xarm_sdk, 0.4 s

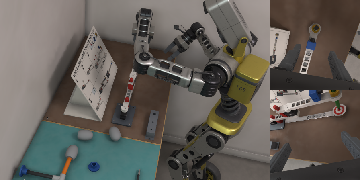R 383 -46 1009, 41 60 -69, 60 -74 -29, 108. L 508 40 1075, 12 -22 -97, -89 -46 -1, 60. Base. Camera -270 1448 2219, 35 -64 -68, -82 -56 10
right.set_servo_cartesian([383.1, -46.4, 1009.3, -157.6, -41.4, 23.9])
right.set_gripper_position(833)
left.set_servo_cartesian([508.0, 39.6, 1075.0, -179.5, -14.6, -62.9])
left.set_gripper_position(464)
base.move(0.0, 0.0, 0.0)

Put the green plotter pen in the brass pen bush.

right.set_servo_cartesian([383.1, -46.5, 1008.7, -157.6, -41.3, 23.9])
left.set_servo_cartesian([476.1, 89.8, 1090.2, -180.1, -13.5, -58.8])
left.set_gripper_position(541)
base.move(0.0, 0.1, 0.0)
